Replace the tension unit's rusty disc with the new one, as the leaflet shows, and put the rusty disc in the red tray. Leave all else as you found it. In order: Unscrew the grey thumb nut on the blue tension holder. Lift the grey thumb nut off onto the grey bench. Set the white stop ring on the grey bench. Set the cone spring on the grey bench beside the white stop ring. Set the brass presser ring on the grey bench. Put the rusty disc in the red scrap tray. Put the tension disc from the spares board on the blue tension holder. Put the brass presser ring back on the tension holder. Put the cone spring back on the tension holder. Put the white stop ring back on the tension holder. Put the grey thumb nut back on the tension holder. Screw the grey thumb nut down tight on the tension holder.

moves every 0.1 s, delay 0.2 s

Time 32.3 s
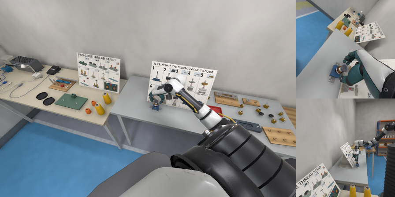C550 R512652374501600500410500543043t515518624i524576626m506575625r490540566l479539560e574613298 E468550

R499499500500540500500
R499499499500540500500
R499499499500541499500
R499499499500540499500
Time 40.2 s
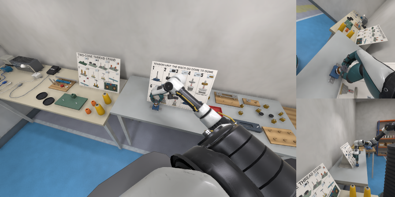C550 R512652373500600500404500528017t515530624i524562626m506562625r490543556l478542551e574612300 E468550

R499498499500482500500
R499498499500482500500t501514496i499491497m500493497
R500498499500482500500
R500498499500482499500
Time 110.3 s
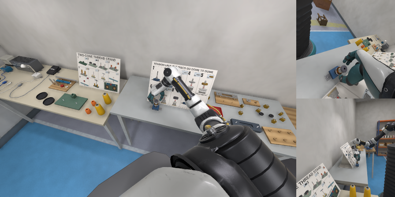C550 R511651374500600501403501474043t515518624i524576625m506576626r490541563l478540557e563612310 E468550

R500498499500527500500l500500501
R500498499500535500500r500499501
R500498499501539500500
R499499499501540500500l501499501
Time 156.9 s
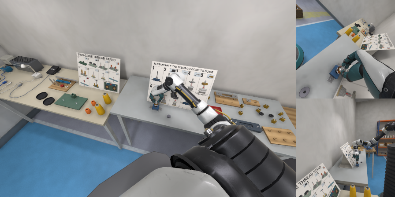C550 R512652374500600500401500512011t515533624i524559625m506560625r490540561l479539556e571612303 E468550

R499491499r500501499l500501499
R499490499t500502499i500498499m500499500
R499489499t500503499m500499500r500501499l500500499
R499489499i500498500m500498500r500501498l500500499
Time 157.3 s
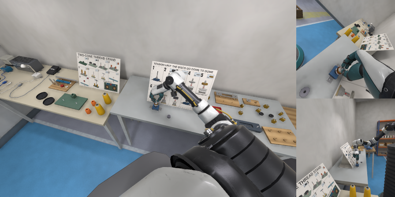C550 R512650374500600500401500512005t515538623i523557625m506558624r490541560l479541554e572611303 E468550

R499489500m500499500l500500499
R499490500t500499502i500499501m500497501r500498507l500498506
R500493500t500499502i500498501
R500496499t500501502i500497501m500497501
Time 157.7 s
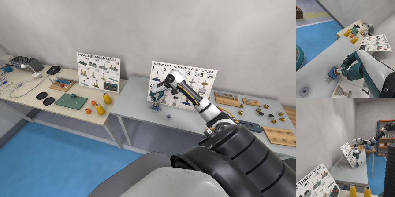C550 R511646374500600500401500512001t515540623i524555624m506557624r490542558l479541553e573610304 E468550

Rt500504500i500495500m500496500
Rt500504499i500498499m500498499
Rt501508497i499496498m500496498r500500498l501501498
Rt501505498i499499499m500499499
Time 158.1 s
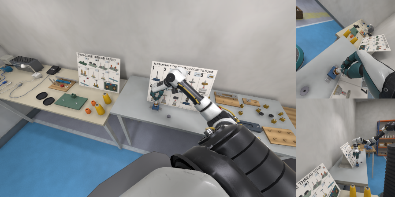C550 R512645374500600500401500512000t515541625i524552626m506553625r490540566l479539559e574609305 E468550

Rt500495500i501507501m500507501r500500499l500500499
Rt500484501i501516501m500515501r500500501l500500501
Rt500481501i501515501m500517501r500500502l500500502
Ri499512500
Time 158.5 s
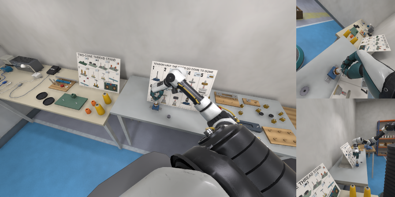C550 R512645374500600500401500512000t515541624i524555625m506556625r490540564l479539558e574609305 E468550

hold
hold
hold
hold
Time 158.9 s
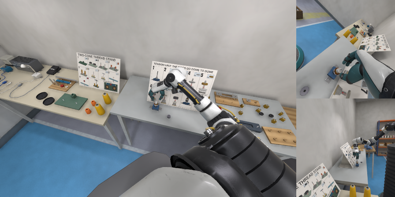C550 R512645374500600500401500512031t515524625i523570626m506570626r490540566l479539560e574609305 E468550

hold
R499501499
R499504499
R499507499
R500510499
R500511499
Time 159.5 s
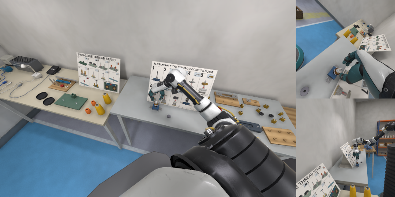C550 R512646374500600500401500512032t515523625i523570626m506570626r490540566l479539560e573609304 E468550

R499511498
R498510498
R499509498
R499506499
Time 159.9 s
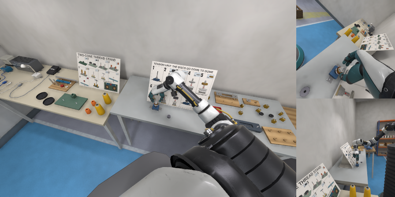C550 R512651373500600500401500512032t515523625i523570626m506570626r490540566l479539560e572611303 E468550

hold
hold
hold
Rt500507500i500494500m500494500
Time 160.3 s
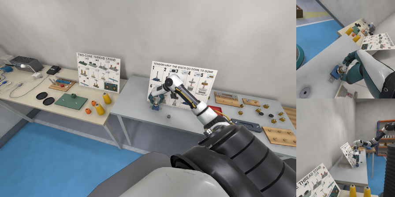C550 R512654373500600500401500512032t515523625i523570626m506570626r490540566l479539560e571613302 E468550

hold
Rt500506500i500494500m500494500
Rt500505500i500494500m500494500
Rt500505500i500494500m500494500
Rt500505500i500493500m500494500
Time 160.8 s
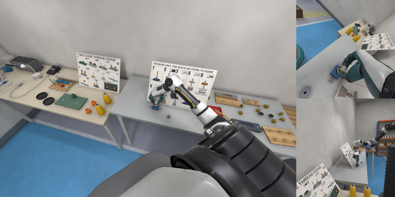C550 R511654373500600500401500512020t515530625i523564626m506565626r490540566l479539560e571613302 E468550

Rt500500499i500493499m500499499
Rt500504499i500498499m500497499
Rt500509498i500498499m500496498r500500499l500500499
Rt501512497i499498499m500495498r500500497l500500497
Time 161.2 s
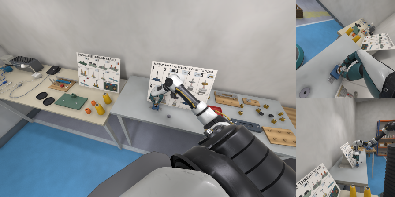C550 R511654373500600500401500512013t515531625i524558626m507560626r490540566l479539560e571613302 E468550

Ri499496499
Ri499495498m499494498r500500497l501500497
Rr500500497l501501498
Rr500500497l501501498
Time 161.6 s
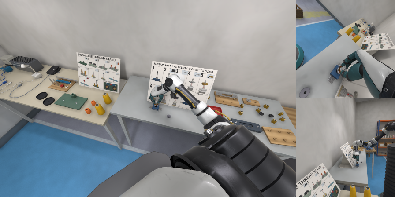C550 R512654373500600500401500512011t516533625i524558626m507560626r490540564l479539557e571613302 E468550

Rr500500497l500500498
hold
R499498500r500501497l500500498
R499496500
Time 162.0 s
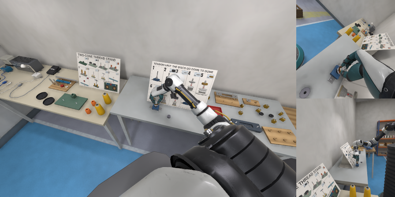C550 R512654373500600500401500512011t516533625i524558625m506560626r490540560l479540554e571613302 E468550

R499495499
R499494499m500495498r499501499l500501499
R499494499
R499493499
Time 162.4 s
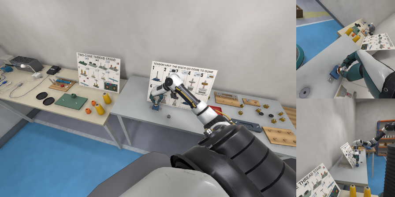C550 R511653373500600500401500512011t516533625i524558625m506559626r491541558l479540552e571613302 E468550

R499492499r500501499l500501499
R499491499
R499490499
R500489499
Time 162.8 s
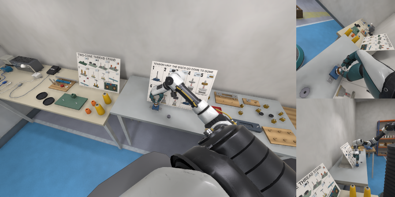C550 R511651373500600500401500512011t516533625i524558625m506559626r490542557l478542551e572612303 E468550

R500489499
R499490500
R499492500
R499493500
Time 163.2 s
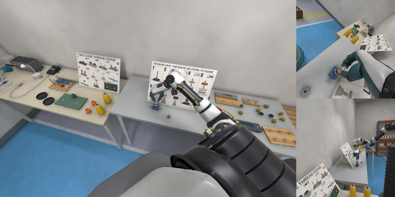C550 R512647373500600500401500512011t516533625i524558625m506559626r490542556l478542551e573610304 E468550

R499495499
hold
hold
hold
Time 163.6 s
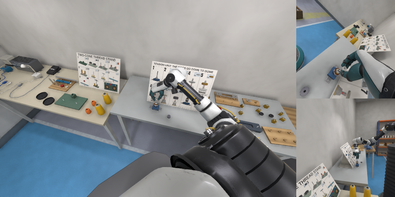C550 R511645373500600500401500512011t516533625i524558625m506559626r490542556l478542551e574609305 E468550

hold
R493499499
R486499499
R481499499
R479499499
R476499498
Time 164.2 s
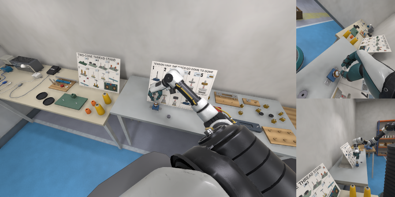C550 R508645373500600500401500512011t516533625i524558625m506559626r490542556l478542551e571611305 E468550

R474499498
R473500497
R472501497
R471505496
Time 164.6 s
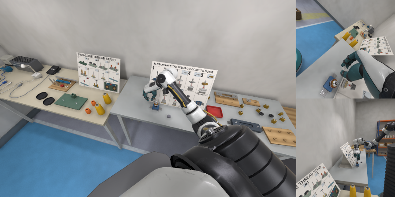C550 R499645373500600500401500512011t516533625i524558625m506559626r490542556l478542551e560617305 E468550

R469510496
R469514496
R469518495
R473520495
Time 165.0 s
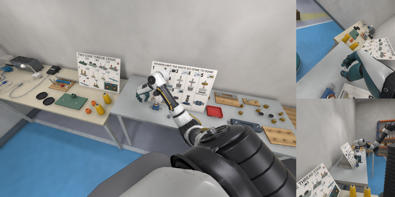C550 R487649372500600500401500512011t516533625i524558625m506559626r490542556l478542551e545623304 E468550

R477523495
R485524496
R491524497
R495523498
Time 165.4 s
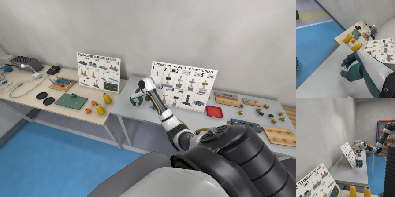C550 R478658371500600500401500512011t516533625i524558625m506559626r490542556l478542551e531627300 E468550

R497520498
R499515498
R500509499
R500505499
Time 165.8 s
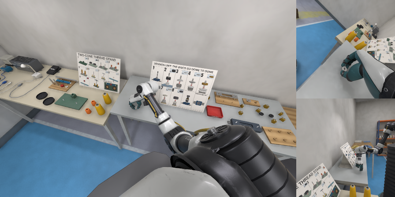C550 R476667371501600500401501512011t516533625i524558625m506559626r490542556l478542551e528628298 E468550

R500503499
R499502498
hold
R499499499
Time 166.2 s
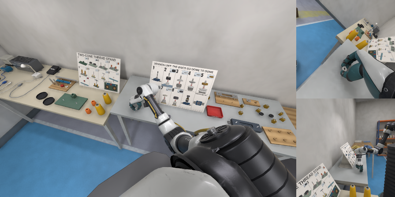C550 R476670371501600500401500512011t516533625i524558625m506559626r490542556l478542551e528628297 E468550

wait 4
R501499498
hold
hold
hold
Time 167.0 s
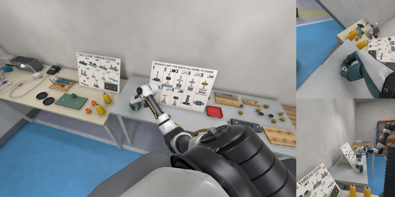C550 R476670371500600500401500512011t516533625i524558625m506559626r490542556l478542551e528628297 E468550

Rt500507498i499496499m500496498
Rt500502500i500499500m500499500
Rt500499500i500501500m500501500
Rt500497500i500503500m500503500
Rt500497500i500503500m500503500
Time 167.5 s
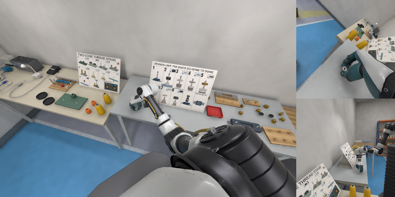C550 R476670371500600500401500512011t516533625i524558626m506560626r490542556l478542551e528628297 E468550

hold
Rt500498500m500502500
Rt500498500
Rt500494500i500506500m500507500r500499501l500499501
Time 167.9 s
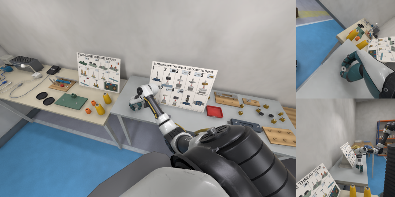C550 R476670371500600500401500512016t516531625i524561626m506562626r490542556l478542551e528628297 E468550

Rt500490500i500510500m500508500r500499504l500500503
Rt500489500l500498505
Ri500504500r500499507l500499503
R499498499l501498504
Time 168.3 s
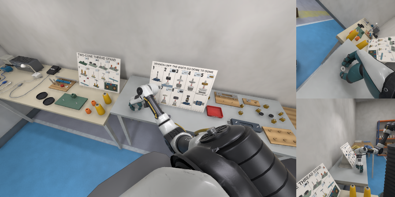C550 R476670371500600500401500512026t515526625i524566626m506568626r490541558l478541552e528628297 E468550

Rt500503500m500501500r500499505
Rr500500502l501499503
Rt500504500r500500501l500500502
Rm500499500
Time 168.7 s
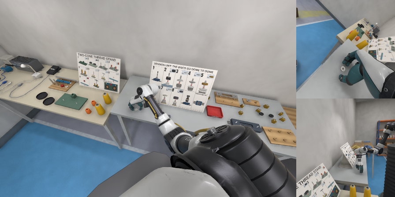C550 R476670371500600500401500512037t515519625i524571626m506571626r490540565l479539557e528628297 E468550

hold
hold
R500494499
R500489499
R501485499
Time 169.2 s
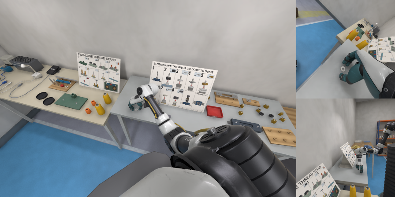C550 R476670371500600500401500512033t516523625i524570626m506570626r490540566l479539559e528628297 E468550

R501483498
R502482498
R502481498
R504480499
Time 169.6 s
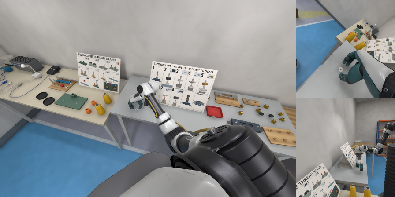C550 R476665370500600500401500512033t515523625i524570626m506570626r490540566l479539559e529628297 E468550

R505479500
R511478501
R518476501
R525477502
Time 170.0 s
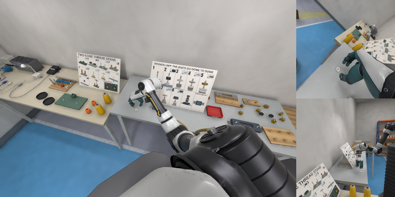C550 R478657371500600500401500512033t515523625i524570626m506570626r490540566l479539559e531627299 E468550

R529477502
R531481503
R532485503
R532490503
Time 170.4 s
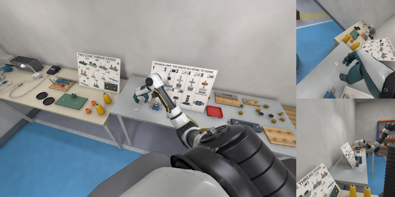C550 R488649372501600501401500512033t515523625i524570626m506570626r490540566l479539559e542625302 E468550

R532494503
R533497502
R534499502
R529500501
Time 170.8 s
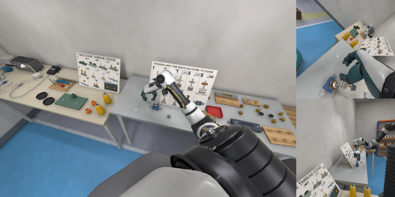C550 R501646373501600500401500512033t515523625i524570626m506570626r490540566l479539559e559618305 E468550

R521501500
R510503499
R502504499
R498506500
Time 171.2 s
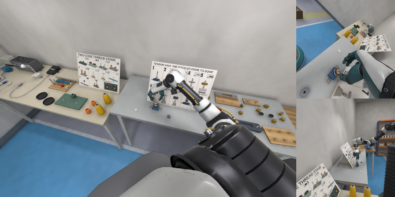C550 R511646373500600500401500512033t515523625i524570626m506570626r490540566l479539559e573610304 E468550

R498507500
R499508500
R500506500
R500503499
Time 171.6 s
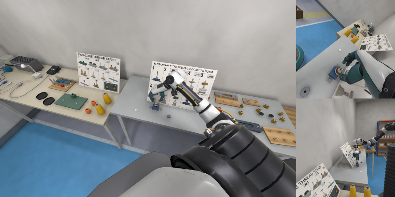C550 R512649373500600500401500512033t515523625i524570626m506570626r490540566l479539559e573610304 E468550

hold
R499499499
hold
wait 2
R499501499
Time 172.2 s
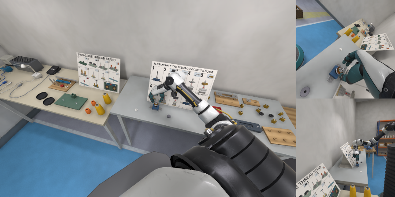C550 R512651373500600500401500512033t515523625i524570626m506570626r490540566l479539559e572611303 E468550

R499504499
R499506499
R499507499
R499507499
R500505499
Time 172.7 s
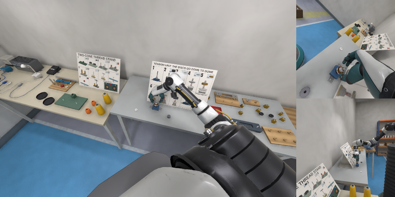C550 R512653373500600500401500512033t515523625i524570626m506570626r490540566l479539559e571612303 E468550

R500502499
hold
hold
Rt500505500i500494500m500495500
